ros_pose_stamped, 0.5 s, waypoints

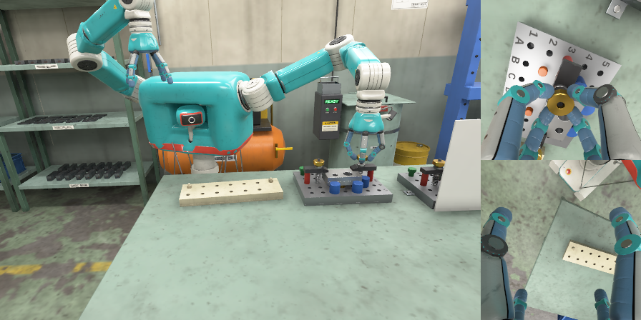R 352 41 320, 0 0 -100, 0 100 0, 126, tips 0 -73 123, 72 0 123, 0 72 123, -72 0 123. L 249 642 101, 0 0 -100, 3 100 0, 24, tips 0 19 123, 19 0 123, 0 -19 123, -18 0 123. Base. Camera 1062 601 395, -87 -35 -36, -36 93 -4
right_pose: {position: {x: 0.3523, y: 0.0405, z: 0.3199}, orientation: {x: 0.000, y: -1.000, z: 0.000, w: 0.001}}
right_gripper: {position: 0.1261}
right_thumb: {thumb_x: 0.0000, thumb_y: -0.0726, thumb_z: 0.1232}
right_index: {index_x: 0.0724, index_y: 0.0000, index_z: 0.1233}
right_middle: {middle_x: 0.0000, middle_y: 0.0724, middle_z: 0.1233}
right_ring: {ring_x: -0.0724, ring_y: 0.0000, ring_z: 0.1233}
left_pose: {position: {x: 0.2489, y: 0.6416, z: 0.1014}, orientation: {x: -0.017, y: -1.000, z: 0.001, w: 0.000}}
left_gripper: {position: 0.0239}
left_thumb: {thumb_x: 0.0000, thumb_y: 0.0188, thumb_z: 0.1232}
left_index: {index_x: 0.0192, index_y: 0.0000, index_z: 0.1233}
left_middle: {middle_x: 0.0000, middle_y: -0.0185, middle_z: 0.1230}
left_ring: {ring_x: -0.0182, ring_y: 0.0000, ring_z: 0.1226}
base: {forward: 0.0000, left: 0.0000, turn_left: 0.000}

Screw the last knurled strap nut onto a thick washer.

right_pose: {position: {x: 0.3522, y: 0.0404, z: 0.3200}, orientation: {x: 0.000, y: -1.000, z: 0.000, w: 0.000}}
left_pose: {position: {x: 0.2480, y: 0.6410, z: 0.0955}, orientation: {x: -0.017, y: -1.000, z: 0.001, w: 0.000}}
left_gripper: {position: 0.0085}
left_thumb: {thumb_x: 0.0000, thumb_y: 0.0037, thumb_z: 0.1162}
left_index: {index_x: -0.0010, index_y: 0.0010, index_z: 0.1131}
left_middle: {middle_x: 0.0010, middle_y: 0.0016, middle_z: 0.1130}
left_ring: {ring_x: 0.0007, ring_y: 0.0010, ring_z: 0.1138}
base: {forward: 0.0001, left: 0.0000, turn_left: 0.000}
